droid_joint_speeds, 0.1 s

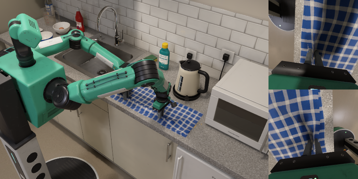R joints -43 130 4 104 -64 44 -71, 505 -493 16, -3 -1 -100, -100 0 3, 12. L joints 93 -15 -108 71 -79 73 -6, 501 -229 15, -4 0 -100, 100 0 -4, 11. Torso joints 668. Camera -448 -1101 1139, 59 50 -64, 64 -77 -1

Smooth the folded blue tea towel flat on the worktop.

[0.07, -0.08, -0.04, 0.05, -0.01, 0.00, -0.05, 0.80, 0.02, -0.01, -0.02, 0.08, -0.04, -0.01, 0.09, 0.80, 0.000]
